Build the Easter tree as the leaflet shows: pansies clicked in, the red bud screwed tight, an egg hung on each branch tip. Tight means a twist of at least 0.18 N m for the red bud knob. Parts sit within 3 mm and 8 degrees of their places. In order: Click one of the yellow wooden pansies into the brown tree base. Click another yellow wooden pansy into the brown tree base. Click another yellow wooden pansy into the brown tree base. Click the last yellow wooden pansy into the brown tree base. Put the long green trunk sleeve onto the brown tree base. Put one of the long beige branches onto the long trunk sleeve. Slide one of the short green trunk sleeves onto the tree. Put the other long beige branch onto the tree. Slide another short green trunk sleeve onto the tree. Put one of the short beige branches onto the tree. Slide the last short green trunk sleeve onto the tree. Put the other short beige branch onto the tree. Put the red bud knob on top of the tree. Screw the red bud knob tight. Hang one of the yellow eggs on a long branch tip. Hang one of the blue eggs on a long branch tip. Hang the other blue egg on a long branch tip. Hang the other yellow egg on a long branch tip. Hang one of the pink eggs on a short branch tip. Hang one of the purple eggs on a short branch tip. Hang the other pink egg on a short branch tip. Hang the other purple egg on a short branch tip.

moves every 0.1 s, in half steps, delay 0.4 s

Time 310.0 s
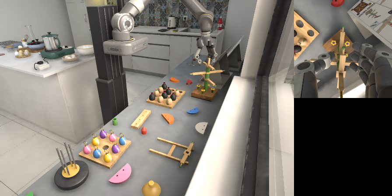C529 R597609570507600497597494523041t500467676i530531678m500531679r470531678e524481614

R476466501498496501500
R456472488498490501500e467464489
R438482476498486501500e463458483
R427490465497484502500e463460480
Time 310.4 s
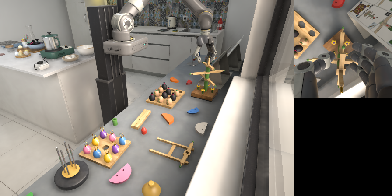C529 R596604572507600497597494523041t500467676i530531678m500531679r470531678e521478615

R423498453496482501500e468464477
R424506441496482501500e477468469
R432514431497484500500e490476460
R439518423498486501500e501484454
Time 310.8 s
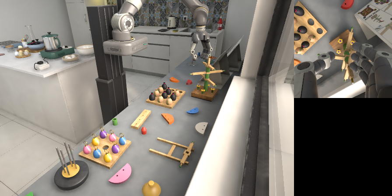C529 R583599567507600496595495532041t500467676i530531678m500531679r470531678e513469612

R439522421498486501500
R441522420497486500500
R442522421497486500500
R445522422497486500500
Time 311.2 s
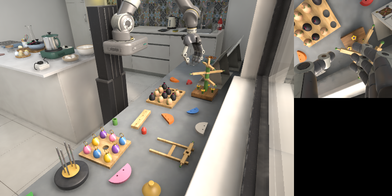C529 R566602550508600495589495545041t500467676i530531678m500531679r470531678e510463603

R445522422497486500500
R442522421499486498500
R442522421499484498500
R442524421496484498500
